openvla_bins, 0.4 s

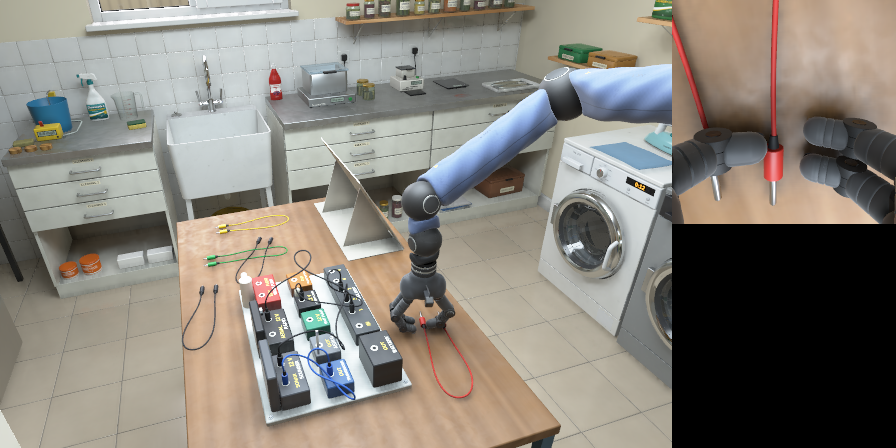R 219 266 1263, 5 87 49, -100 3 4, 25, tips 0 -24 158, 15 23 160, -15 23 160. Base. Camera 871, -3 -87 -50

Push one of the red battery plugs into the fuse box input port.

127 129 130 128 128 128 43 128 128 128 128 128 128 128 128 128 128 128 128
